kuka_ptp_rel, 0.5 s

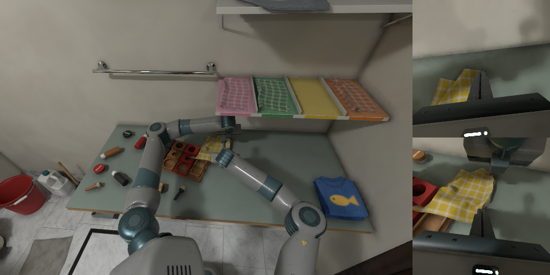R joints 94 -16 -89 82 62 -67 58, 579 365 29, 44 46 -77, 72 -70 0, 2. L joints 91 56 -83 97 61 -90 85, 719 473 27, 41 32 -85, 71 -70 8, 2. Torso joints 440. Base. Camera 107 -87 834, 44 56 -71, 77 -63 -3

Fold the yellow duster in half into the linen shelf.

R: GRIP(1.3)
L: PTP_REL {A1 0.29, A2 -0.26, A3 0.23, A4 -0.59, A5 0.70, A6 -0.47, A7 -0.55}
L: GRIP(30.2)
